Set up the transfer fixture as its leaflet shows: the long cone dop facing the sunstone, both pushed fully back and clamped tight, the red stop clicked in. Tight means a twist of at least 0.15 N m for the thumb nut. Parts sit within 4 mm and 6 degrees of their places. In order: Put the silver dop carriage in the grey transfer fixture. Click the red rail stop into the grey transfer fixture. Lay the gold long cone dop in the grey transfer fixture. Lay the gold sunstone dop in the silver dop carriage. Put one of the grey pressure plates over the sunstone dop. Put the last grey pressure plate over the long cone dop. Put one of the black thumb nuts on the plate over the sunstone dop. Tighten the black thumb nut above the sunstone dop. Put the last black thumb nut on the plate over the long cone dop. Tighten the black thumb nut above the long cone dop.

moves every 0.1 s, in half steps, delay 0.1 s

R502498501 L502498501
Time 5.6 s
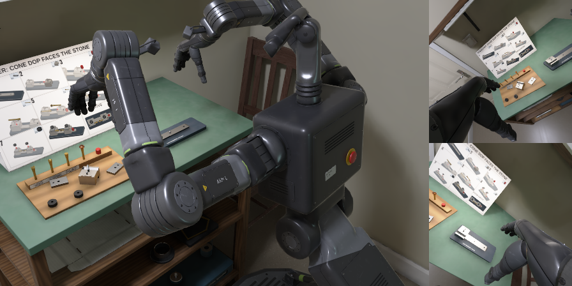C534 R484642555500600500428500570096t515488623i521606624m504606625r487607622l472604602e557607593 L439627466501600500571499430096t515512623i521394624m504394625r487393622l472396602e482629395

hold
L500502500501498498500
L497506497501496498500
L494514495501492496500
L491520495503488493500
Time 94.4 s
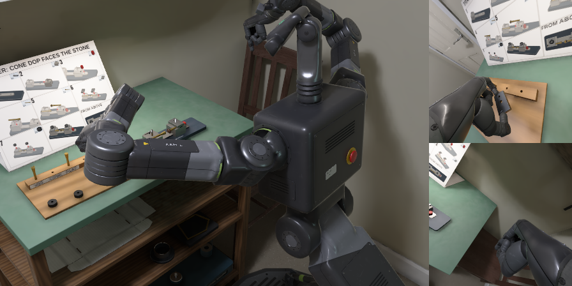C534 R535641608500600500428500570000t522544580i518548625m506544575r490540566l478538559e614632620 L419690519499600500599501490028t516482607i516424608m506455562r490457556l478458551e448634437

L601478585500562500500e495480545
L597476584500560500500e497476549
L594480581500558500500e497476554
L581486571500550500500
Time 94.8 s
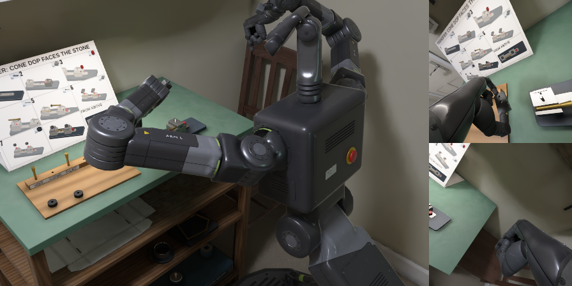C534 R535641609500600500428500570000t522544580i518548625m506544575r490540566l478538559e614633620 L442685537498600499585502447028t516482607i516424608m506455562r490457556l478458551e447628448

R501496498 L564490557500540500500
L540500533500524500500
L521504515501512498500
L507506503
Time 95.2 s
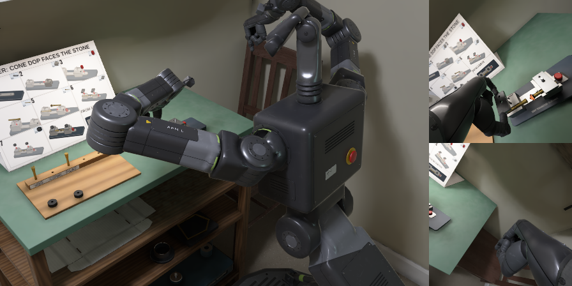C534 R535641609500600500428500570000t522544580i518548625m506544575r490540566l478538559e614632620 L453685547497600499570501429028t517482607i516424608m506455562r490457556l478458551e446627454

L503506500
hold
L501500498
L501500498
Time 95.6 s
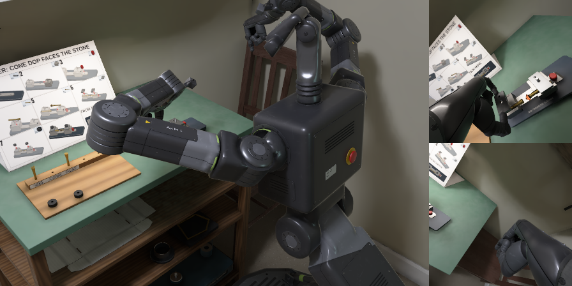C534 R535641609500600500428500570000t522544580i518548625m506544575r490540566l478538559e614632620 L454686548498600500569501428028t516482607i516424608m506455562r490457556l478458551e446627454

hold
hold
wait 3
L500498497
hold
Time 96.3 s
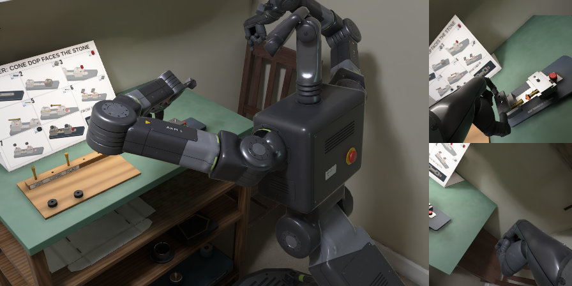C534 R535641609500600500428500570000t522544580i518548625m506544575r490540566l478538559e614632620 L454686548498600500569501428028t516482607i516424608m506455562r490457556l478458551e446628454

hold
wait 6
L497500497
L494504498
L494504498501500498500
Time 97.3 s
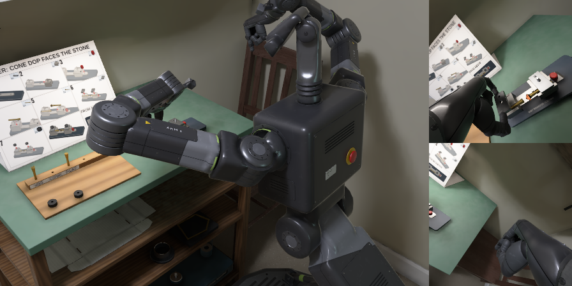C534 R535641609500600500428500570000t522544580i518548625m506544575r490540566l478538559e614632620 L453686547498600500569501428028t516482607i516424608m506455562r490457556l478458551e446628454

hold
L502500501
L503504503
L502504501
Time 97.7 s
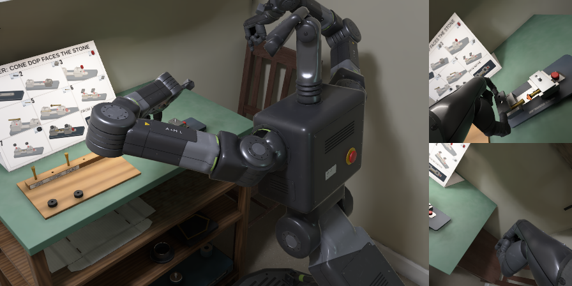C534 R535641609500600500428500570000t522544580i518548625m506544575r490540566l478538559e614632620 L453687548499600500569501428028t516482607i516424608m506455562r490457556l478458551e446629454

L498500499
L498500496
Lt500490498i502511497
L502498494
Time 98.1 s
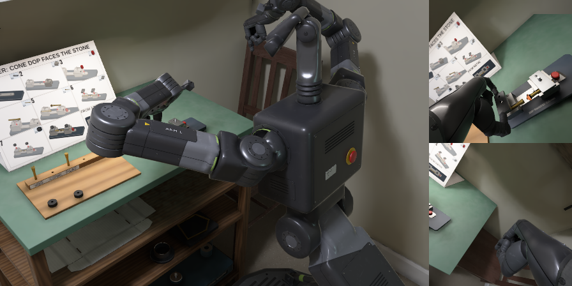C534 R535641609500600500428500570000t522544580i518548625m506544575r490540566l478538559e614632620 L452688548499600500569501428028t516482607i516424608m506455562r490457556l478458551e446629454

hold
L505496497
L506498499
L503498500
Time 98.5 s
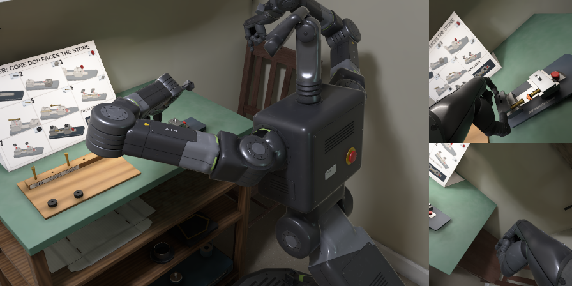C534 R535641609500600500428500570000t522544580i518548625m506544575r490540566l478538559e614632620 L453688548499600500569501428027t516481607i517424608m506455562r490457556l478458551e446629454

L500500500
hold
hold
L501500498
L501502498
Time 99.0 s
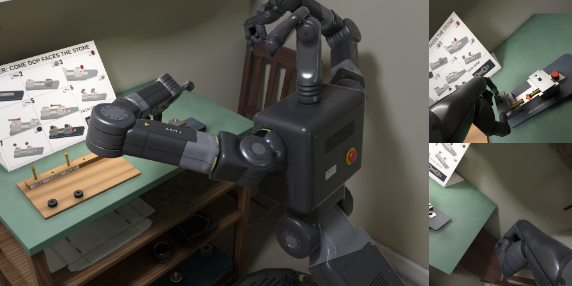C534 R535641609500600500428500570000t522544580i518548625m506544575r490540566l478538559e614632620 L452688548499600500569501428028t516482607i517424608m506455562r490457556l478458551e446629454

hold
hold
hold
L503506497501500498500
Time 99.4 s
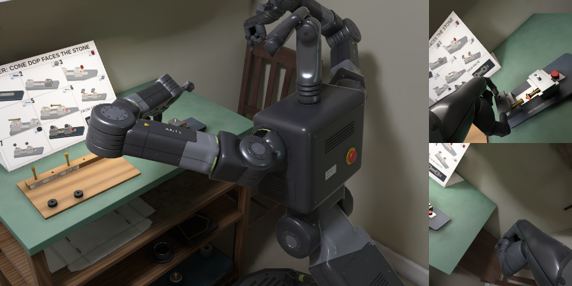C534 R535641609500600500428500570000t522544580i518548625m506544575r490540566l478538559e614632620 L453689548499600500569501428028t516482607i517424608m506455562r490457556l478458551e445629454

L501514498503498497500
L500520497504498495500
L500518497504498495500e498506493
L501510496504498495500
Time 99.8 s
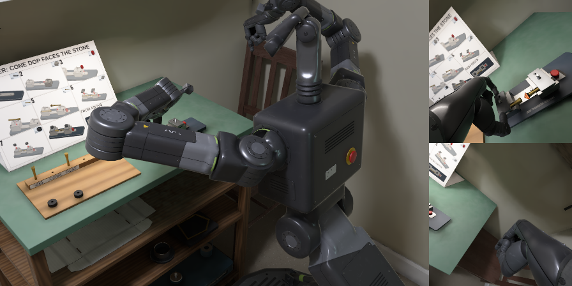C534 R535641609500600500428500570000t522544580i518548625m506544575r490540566l478538559e614632620 L452692548501600502570501428028t516482607i517424608m506455562r490457556l478458551e445631454

hold
L501500498
hold
hold
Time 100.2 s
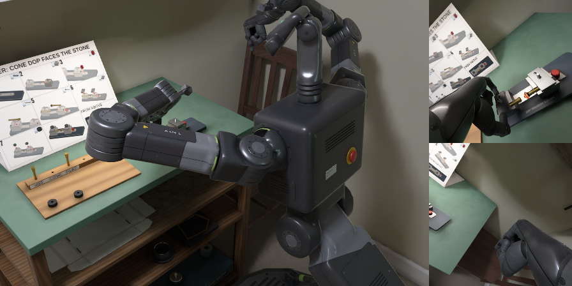C534 R535641609500600500428500570000t522544580i518548625m506544575r490540566l478538559e614632620 L452693548503600503570500429028t516482607i517424608m506455562r490457556l478458551e445631453

Lt500495499i500506499
Lt500500501i500501500
Lt499501500i500499500
Lt499501500i500498500
L501498498t500502501i500498501
L501494498t500503502i500498502
L501486498t500505505i499496505m500501504r500500503l501502502
L501478498t500503504i499497504m500502507r500501504l500501503
L501466498t500502502i499499502m500502507r500503504l500502506
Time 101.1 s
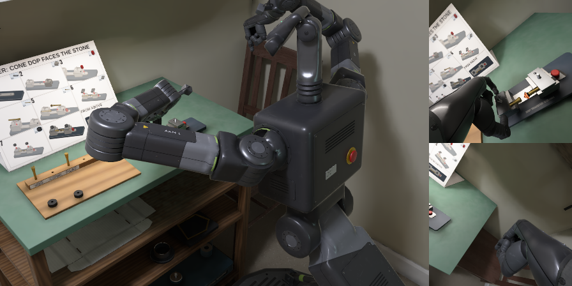C534 R535641609500600500428500570000t522544580i518548625m506544575r490540566l478538559e614632620 L453692548503600503570500429035t515486610i516419611m506455563r490458557l478459551e445631453

L501456498m500500506r500501505l500501504
L503452500m500500505
L503458500r500500504l501500502
L501474498m500500502r500500502
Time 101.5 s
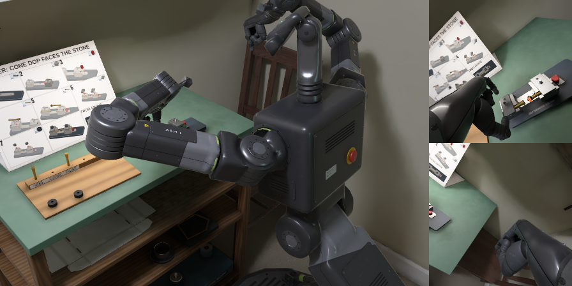C534 R535641609500600500428500570000t522544580i518548625m506544575r490540566l478538559e614632620 L453685548503600503571500429036t515488612i515418613m506457572r490459563l478461557e446629452

Lr500500502l500500502
hold
Ll500500501
hold
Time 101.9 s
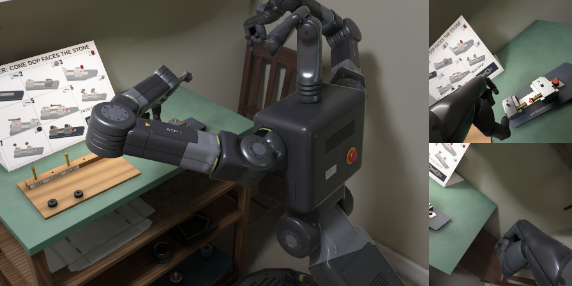C534 R535641609500600500428500570000t522544580i518548625m506544575r490540566l478538559e614632620 L453682548503600503570500429036t515488612i515418613m506457574r490459566l478461559e446628452

Lt500500501i500499502m500500501
Lt501504506i501494507m499499512
Lt502512510i503485511m499490532
Lt497519509i505481508m499462545
Lt499518505i507486503m501441535
Li503496501m501450516
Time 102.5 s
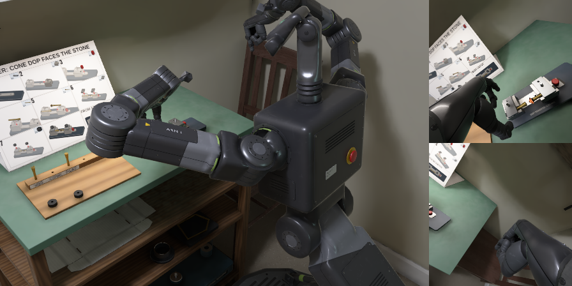C534 R535641609500600500428500570000t522544580i518548625m506544575r490540566l478538559e614632620 L453682548503600503570500429064t516501622i518401624m505444610r490459566l478461559e446628452

Li503498500m501476501
Lt500502500i502499500m500492499
Lm500497500
hold
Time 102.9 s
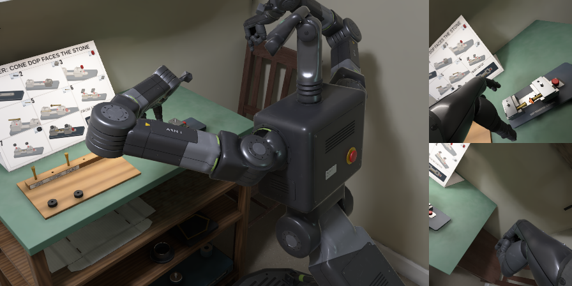C534 R535641609500600500428500570000t522544580i518548625m506544575r490540566l478538559e614632620 L453682548503600503570500429096t515512623i523395624m506396625r490459566l478461559e446628452

L491498485500492500500t500494502i500505501m500508500
L476500460499476502500t500489502i500511501m500512500e505498475
L460504429499458502500t500486501i500512501m500512500e507504457
L445508406499444502500t500490500i500511500m500512500e508510442
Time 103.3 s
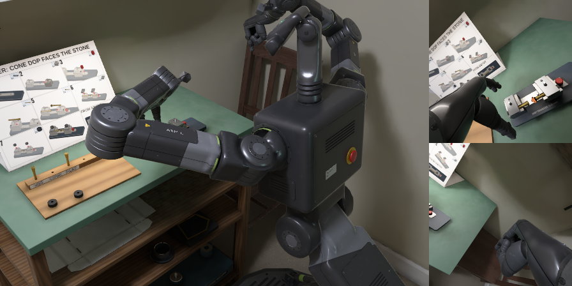C534 R535641609500600500428500570000t522544580i518548625m506544575r490540566l478538559e614632620 L451682545502600503575500433091t515506625i523401626m506401625r490459566l478461559e446628450

L436508394500436500500t500492499i500511500m500512500e510518436
L430506386499432502500t500489500i500510500m500512500e513520436
L428508385497430500500t500488500i500511500m500512500e512524440
L427508387497428500500t500489500i500511500m500507500e513524446
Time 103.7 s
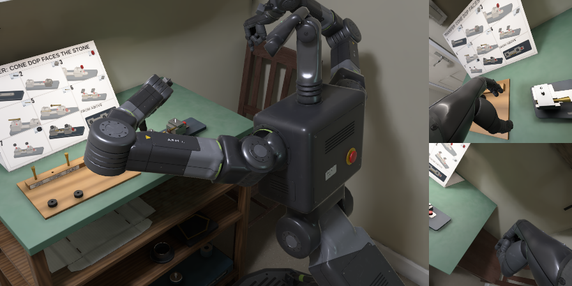C534 R535641608500600500428500570000t522544580i518548625m506544575r490540566l478538559e614633620 L438684526501600503595500468062t515493624i523416626m506417625r490459566l478461559e448631438

L426510385497428500500t500491500i500505500m500505500e513524452
L425512383497428500500t500497500i500504500m500503500e514530454
L426508388497430500500t500497500e513526459
L430508392497432500500t500496499i500504499m500503499e511522468
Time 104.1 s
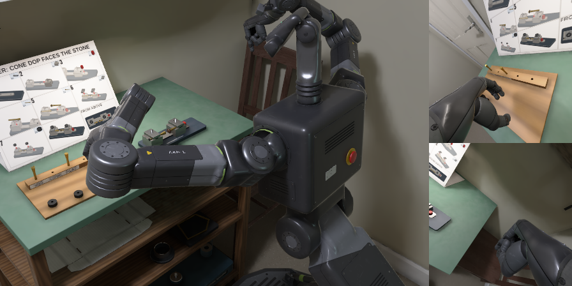C534 R535641609500600500428500570000t522544580i518548625m506544575r490540566l478538559e614633620 L423686504500600502599500515041t515481625i523425626m506425625r490459566l478461559e451636427

L441508408497442500500t500499500i500501500m500501500e508516478
L454510427497454500500e506512487
L471512453497470500500
L485510477499484502500
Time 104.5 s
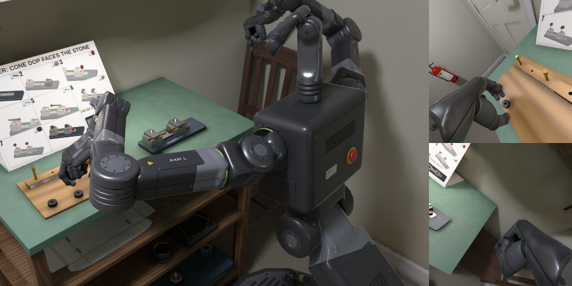C534 R535641608500600500428500570000t522544580i518548625m506544575r490540566l478538559e615632620 L411688486500600501586500552038t515479624i523427626m506427625r490459566l478461559e453640422

L495504493
L501502498500498500500
hold
L503498500
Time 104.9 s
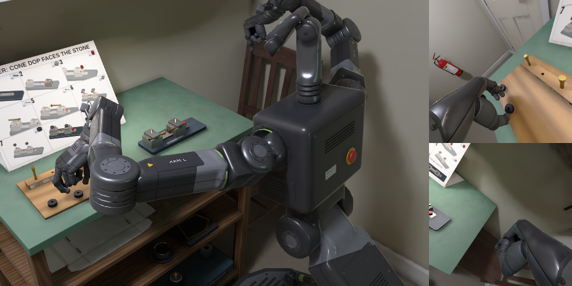C534 R535641608500600500428500570000t522544580i518548625m506544575r490540566l478538559e614632620 L408690483499600501582500558038t515480625i523427626m506427625r490459566l478461559e453641421

hold
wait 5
L504514501
L507532501
L507536501
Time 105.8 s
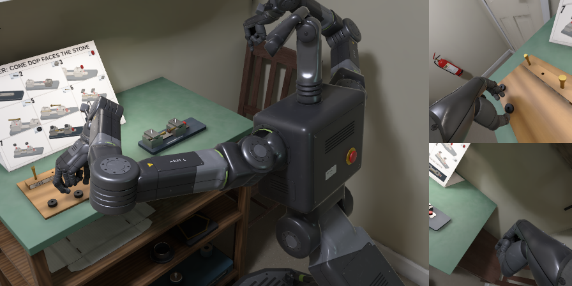C534 R535641608500600500428500570000t522544580i518548625m506544575r490540566l478538559e614632620 L409691483499600501581500558038t515480625i523427626m506427625r490459566l478461559e453641422

L503526500
L503514500
L503508500
L503504500
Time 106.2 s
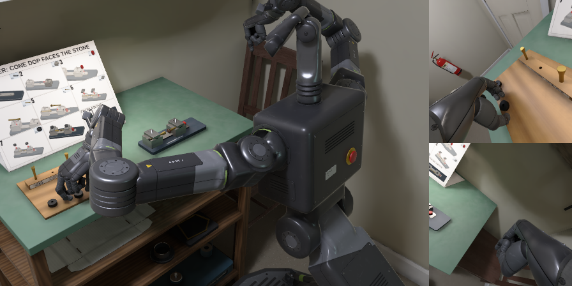C534 R535641608500600500428500570000t522544580i518548625m506544575r490540566l478538559e614632620 L409697483500600501581500558038t515480625i523427626m506427625r490459566l478461559e452642422

hold
hold
hold
Lt500495500i500506500m500505500
hold
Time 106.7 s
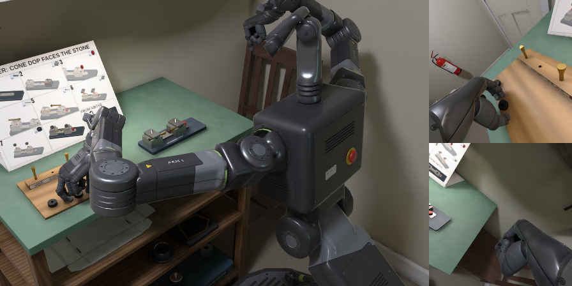C534 R535641608500600500428500570000t522544580i518548625m506544575r490540566l478538559e614632620 L409698483500600501581500558038t515480625i523427626m506427625r490459566l478461559e452642422

Lt500495500i500506500m500505500
Lt500495500i500506500m500505500
Lt500495500i500506500m500505500
Lt500495500i500507500m500505500
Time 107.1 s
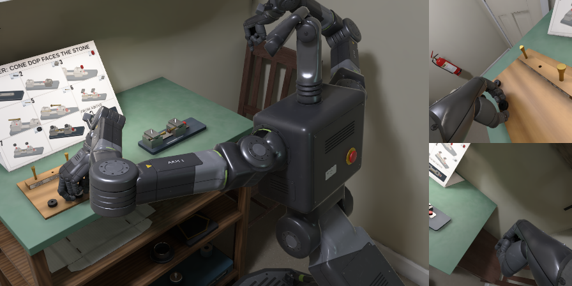C534 R535641608500600500428500570000t522544580i518548625m506544575r490540566l478538559e614632620 L409698483500600501581500558023t515473625i524436626m506434625r490459566l478461559e452642422

Lt500500499i500502500m500505500
L503498500i500501499m500505500
Lt500495499i500505499m500501499
Lt501488498i499507498m500501498r500500499l501500499
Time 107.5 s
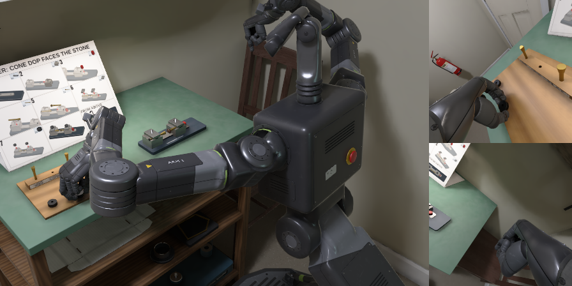C534 R535641608500600500428500570000t522544580i518548625m506544575r490540566l478538559e614632620 L409698483500600501581500558020t515474624i524438626m506439626r490459566l478461559e452642422

Lt501485497i499507498m500503498r500500497l501500497
hold
Lt502488497i499508497m500505498r500500497l501500497
Lr500500497
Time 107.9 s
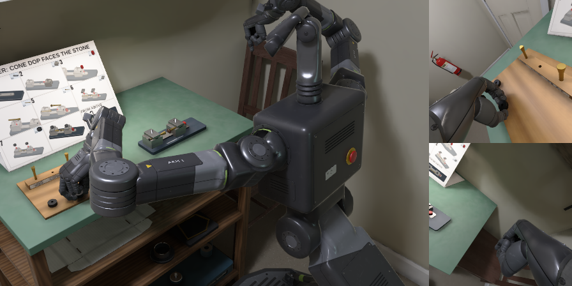C534 R535641608500600500428500570000t522544580i518548625m506544575r490540566l478538559e614632620 L409698483500600501581500558018t514471624i524439626m506438625r490459563l479461557e452642422

L503492500i498508498l500500498
L503482500r500500497l500500498
L503470500
L503462500r500499497l500499498
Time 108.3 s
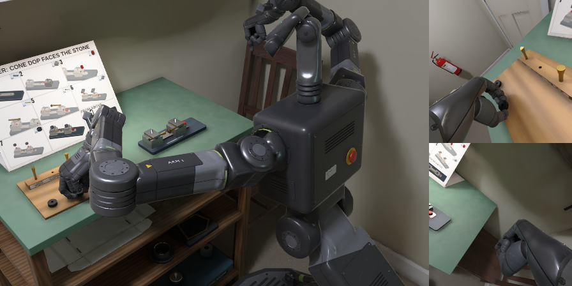C534 R535641608500600500428500570000t522544580i518548625m506544575r490540566l478538559e614632620 L409696483499600501582500558018t514471624i524439626m506438625r490460560l479461554e452642422

L503468500
L503480500
Lr499499499l500499499
hold
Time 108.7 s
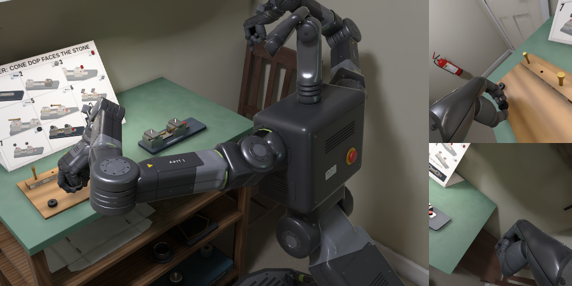C534 R535641608500600500428500570000t522544580i518548625m506544575r490540566l478538559e614632620 L409691483500600501581500558018t514471624i524439626m506438625r490459557l479460552e453641422

hold
L517494524500496500500t503488497m500504499r500499499l500499499
L537490550500494500500e482468547
L558486581500490500500
L570482595500488500500
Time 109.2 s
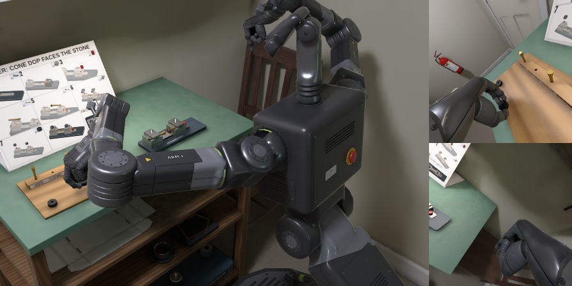C534 R535641608500600500428500570000t522544580i518548625m506544575r490540566l478538559e614632620 L413691489500600501580500560018t515471625i524439626m506439625r490457556l478458551e451639426

L578480607500486500500e474450615
L578476610500486500500t502486496i498509497m500505498e486438625
L578474610500486500500t502485496i498510497e501426632
L577474609500484497500t502484496m500506498e514430632
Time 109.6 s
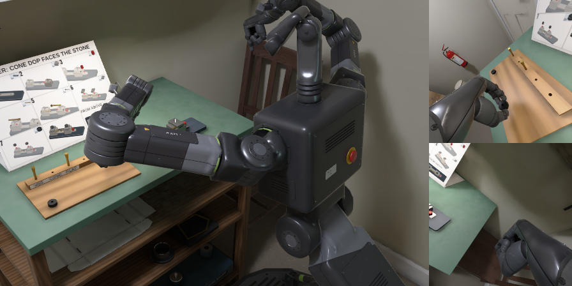C534 R535641608500600500428500570000t522544580i518548625m506544575r490540566l478538559e614632620 L428687509499600501574500567018t515471624i524439626m506439625r490457556l478458551e447629446

L576468606501484498500e526430629
L575472602501486498500i498511496e540436625
L575472602500486500500e550442626
L575474605500486500500e561450624
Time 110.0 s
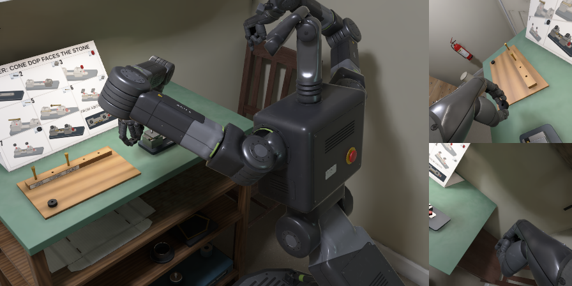C534 R535641609500600500428500570000t522544580i518548625m506544575r490540566l478538559e614632620 L443682529499600500567500574017t515471625i524439626m506439625r490457556l478458551e452615471

L576476606501486498500e565464620
L578484604501486498500e574474619
L575492602501486498500e571492612
L570496598502486501500
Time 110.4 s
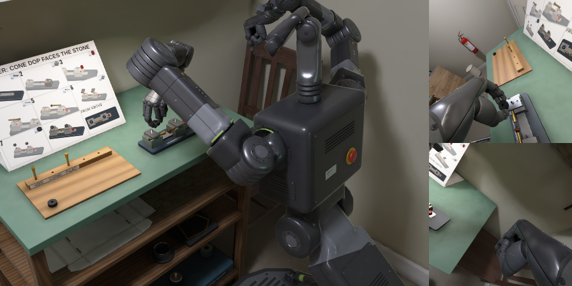C534 R535641609500600500428500570000t522544580i518548625m506544575r490540566l478538559e614632620 L458678550499600500559501581017t515471625i524439626m506439625r490457556l478458551e465608495

L559504579501490498500
L545506559501492498500
L526510534
L513510516502498501500
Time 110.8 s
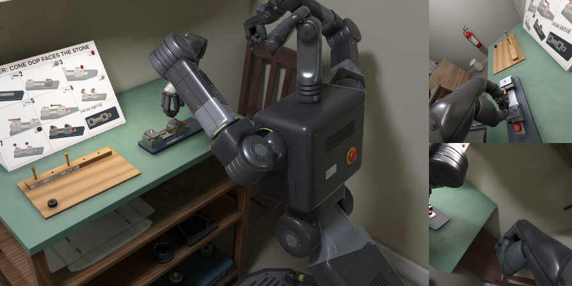C534 R535641609500600500428500570000t522544580i518548625m506544575r490540566l478538559e614632620 L469679565500600500553500585017t515471625i524439626m506439625r490457556l478458551e475611512

L503510503
L500506497
L500504497
hold
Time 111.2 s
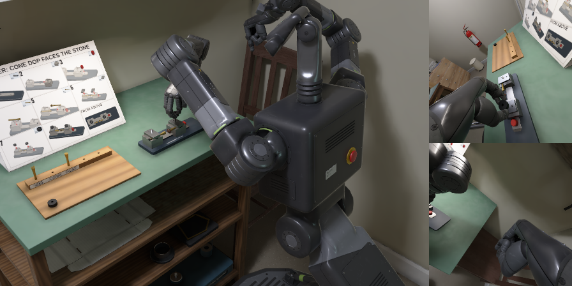C534 R535641609500600500428500570000t522544580i518548625m506544575r490540566l478538559e614632620 L470681566499600500553500585017t515471625i524439626m506439625r490457556l478458551e476612514

hold
hold
L501498496
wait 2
L500498497
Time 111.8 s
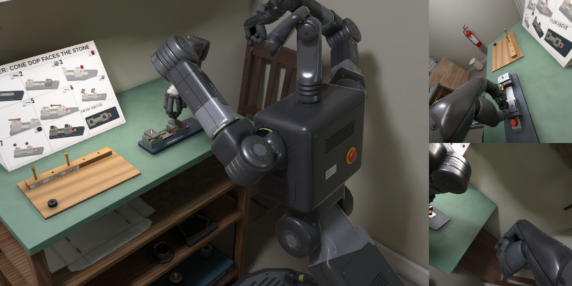C534 R535641609500600500428500570000t522544580i518548625m506544575r490540566l478538559e614632620 L470682566499600500553500585017t515471625i524439626m506439625r490457556l478458551e476613514

hold
hold
hold
L498500496
L497500495
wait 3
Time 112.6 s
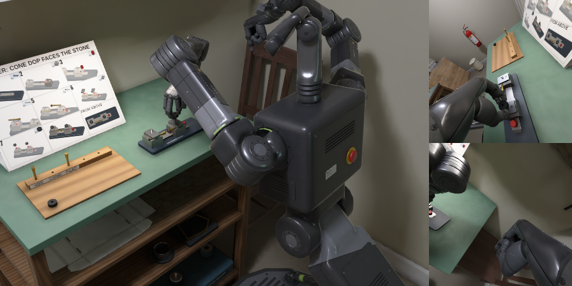C534 R535641609500600500428500570000t522544580i518548625m506544575r490540566l478538559e614632620 L469682566499600500553500585017t515471625i524439626m506439625r490457556l478458551e476613514

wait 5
L504498495
L505498494501500498500t501484495i498510497
hold
hold
L500502497t502486496i499509497m499504498
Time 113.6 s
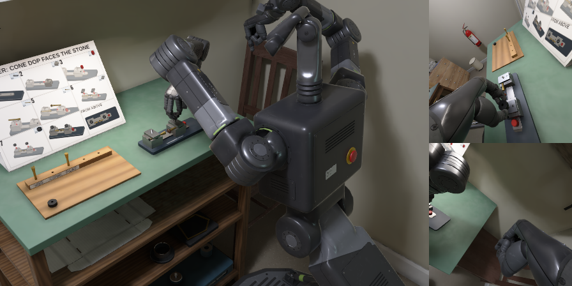C534 R535641609500600500428500570000t522544580i518548625m506544575r490540566l478538559e614632620 L470682565500600501553499585017t515471624i524439626m506439625r490457556l478458551e476612513

L500504500t502488497i499508497
L500504500
L498502499i498508498m500503498
L497500495
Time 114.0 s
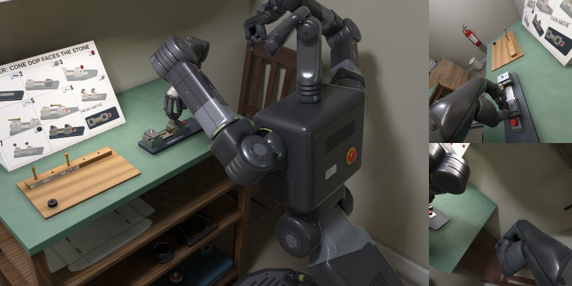C534 R535641609500600500428500570000t522544580i518548625m506544575r490540566l478538559e614632620 L470683566500600501553500585017t515471624i525439626m506439625r490457556l478458551e476613514

hold
L499498494
L503498497
L504498498
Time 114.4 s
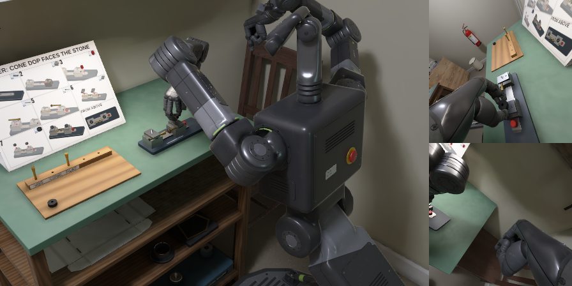C534 R535641609500600500428500570000t522544580i518548625m506544575r490540566l478538559e614632620 L470683565500600501553500585018t515471624i525439626m506439625r490457556l478458551e475613514

hold
L500500500
hold
L498502499
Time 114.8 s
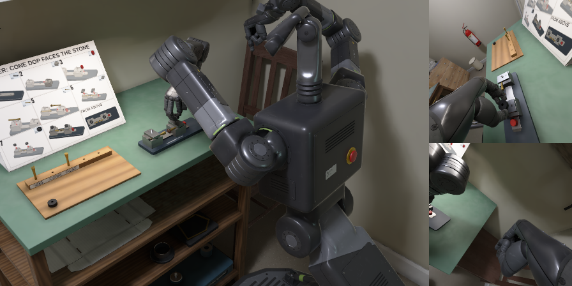C534 R535641609500600500428500570000t522544580i518548625m506544575r490540566l478538559e614632620 L470683566500600501553499585018t515471624i525439626m506439625r490457556l478458551e475613514

hold
L501502496
hold
hold
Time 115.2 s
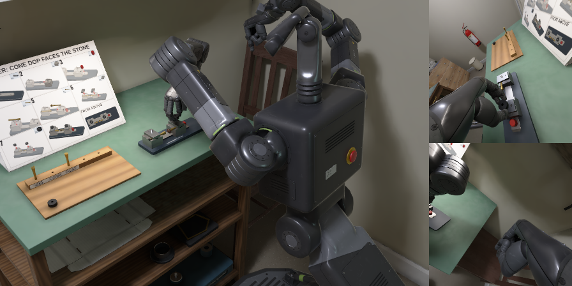C534 R535641609500600500428500570000t522544580i518548625m506544575r490540566l478538559e614632620 L470684566500600501553500585018t515471624i525438626m506439625r490457556l478458551e475613514

L500498497
Lt503488497i498510497m500504499
Lt503487497
hold
hold
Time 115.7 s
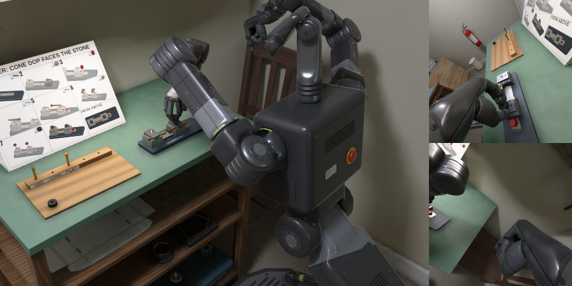C534 R535641609500600500428500570000t522544580i518548625m506544575r490540566l478538559e614632620 L470684566500600501553499585018t515471625i524439626m506439625r490457556l478458551e475613514

L500502497t502486496
L498506496
L498506496t502485496
L500504497500502500500i498511496
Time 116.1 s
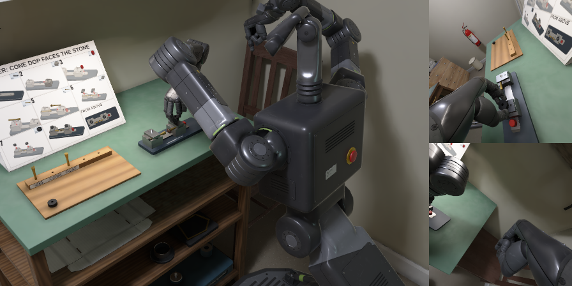C534 R535641609500600500428500570000t522544580i518548625m506544575r490540566l478538559e614632620 L470685566500600501553499585017t515471625i525439626m506439625r490457556l478458551e475614514

L500500497500516500500m500505498e504492498
L500498497500534500500e503484490
L500498497502566501500t503484495e495474475
L498500499502592501500e484470459
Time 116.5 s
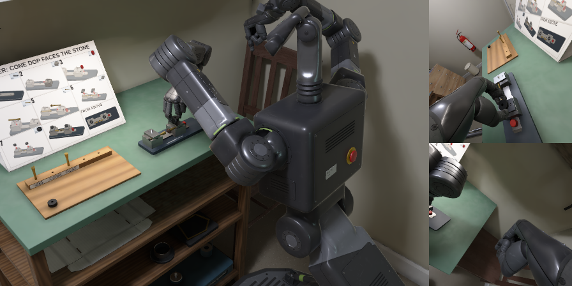C534 R535641609500600500428500570000t522544580i518548625m506544575r490540566l478538559e614632620 L470685566500600501565500576017t515471625i525439626m506439625r490457556l478458551e475612513

L498498499501608498500e471474443
L498498499500614500500e450496434
L500498500500614500500e442506425
L500498500500612500500e445506419
